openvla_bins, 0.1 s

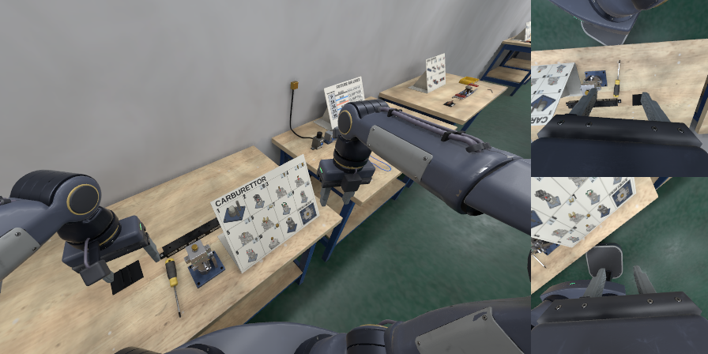R 179 59 526, 0 73 68, 99 -8 9, 50. L -283 189 435, 0 73 69, -88 33 -34, 80. Base. Camera 772, 0 -73 -69

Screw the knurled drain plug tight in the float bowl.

128 128 128 128 128 128 116 128 128 128 128 128 128 186 128 128 128
